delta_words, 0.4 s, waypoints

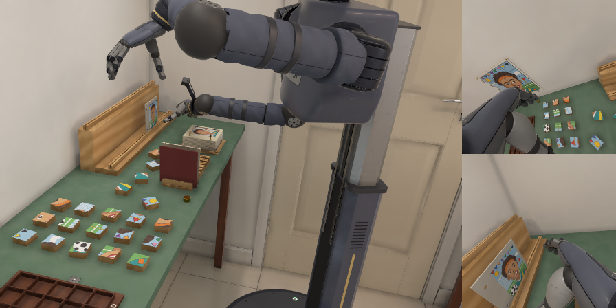R -185 589 1578, -78 60 20, 24 -2 97, 96, tips 15 -28 113, 21 122 114, 4 123 115, -13 123 111, -28 118 92. L -205 287 1036, 0 100 0, 99 0 15, 96, tips 15 12 123, 21 -106 124, 4 -106 125, -13 -107 122, -28 -104 102. Base. Camera 1470, 3 42 91, 100 -8 0

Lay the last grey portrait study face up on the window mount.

R left 34 up 1 away 9 tipaway 3 tipleft 16t501500500i500500500m500500500r500500500l500502499 L right 0 B500500500
